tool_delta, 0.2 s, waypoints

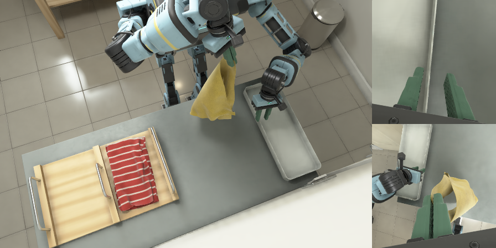R 164 709 467, 38 90 -22, -73 15 -67, 2. L 376 1124 457, 3 92 -40, -97 -7 -22, 30. Base. Camera 1205, 4 94 35, 100 -4 0

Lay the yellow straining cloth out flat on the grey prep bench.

R502502498501502488498 L501507491487505512500 B500500500
